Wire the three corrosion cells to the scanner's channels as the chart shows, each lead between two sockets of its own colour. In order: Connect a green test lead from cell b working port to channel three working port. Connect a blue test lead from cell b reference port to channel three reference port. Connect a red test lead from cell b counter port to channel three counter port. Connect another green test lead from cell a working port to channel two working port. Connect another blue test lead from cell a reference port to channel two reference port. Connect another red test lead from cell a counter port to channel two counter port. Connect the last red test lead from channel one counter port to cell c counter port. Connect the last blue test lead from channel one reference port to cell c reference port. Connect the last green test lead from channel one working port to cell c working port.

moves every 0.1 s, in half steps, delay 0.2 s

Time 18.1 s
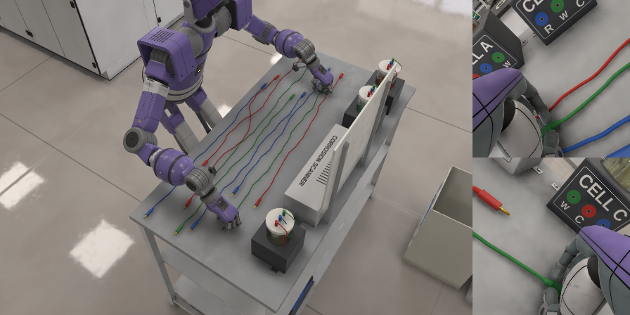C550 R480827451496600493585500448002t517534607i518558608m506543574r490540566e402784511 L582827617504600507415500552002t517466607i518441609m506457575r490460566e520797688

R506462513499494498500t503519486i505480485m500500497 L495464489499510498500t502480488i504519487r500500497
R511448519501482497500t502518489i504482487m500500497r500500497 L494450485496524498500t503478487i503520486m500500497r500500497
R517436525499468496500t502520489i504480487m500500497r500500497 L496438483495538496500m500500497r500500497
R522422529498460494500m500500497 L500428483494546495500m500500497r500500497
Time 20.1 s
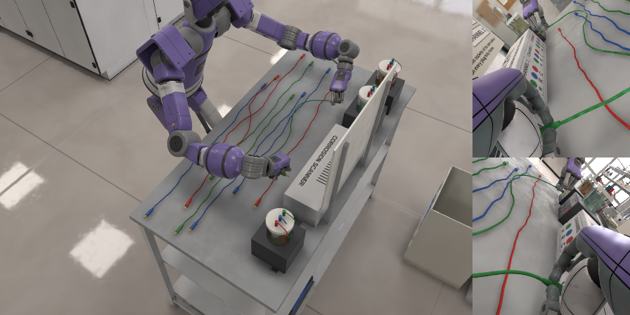C550 R529811492526596505562479576000t517537605i519557608m506545563r490543556e444782507 L590812581505596474547521586000t517463605i519444608m506455563r490458556e547784657

hold
hold
hold
R506508498500506500500 L505506497501496502500
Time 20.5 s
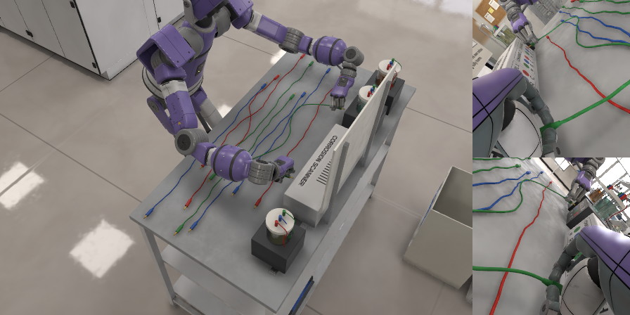C550 R532815493527596506555479581000t517537605i519557608m506545563r490543556e449781508 L591815578504596473555521581000t517463605i519444608m506455563r490458556e548782652

R511514495501510502500 L507512493502492503500
R511514495501508502500 L509514492502492503500
R508510494500506500500 L507510493503494501500
R510506493 L509506492
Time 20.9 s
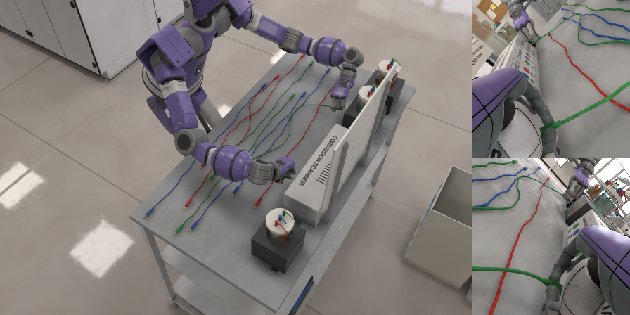C550 R533816492527596506558479579000t517537605i519557608m506545563r490543556e449782508 L592816577503596474553521582000t517463605i519444608m506455563r490458556e548782651

R510502493500502500500t504519489i505480484 L510502493
R511500495 L510500493
R511500495 L508500494t502481487i505521484r500499500
R508500494 L507500495
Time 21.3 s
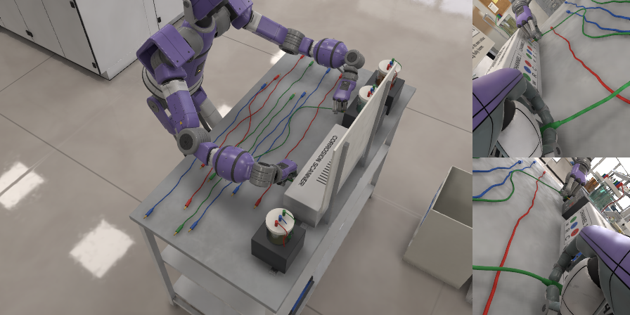C550 R535818491527596505560479577000t517537605i519557608m506545563r490543556e451781509 L594818576504597475550520584000t517463605i519444608m506455563r490458556e548782648

R504500495 L507500495
R504498495497502499500 L505498497499500498500
R504498495496502498500 L505498497498498497500
R504494495494502492500 L506494498494498492500
